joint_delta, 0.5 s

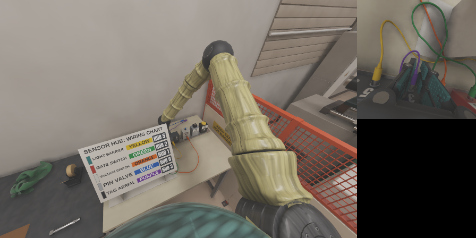R joints 116 20 21 104 -42 -34 34, 661 -171 926, -19 12 -97, 2 99 12, 14. Torso joints 818. Base. Camera 126 -36 1676, 69 -32 -65, -42 -91 0

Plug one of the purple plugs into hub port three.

R492501507477507486489487 B500500500
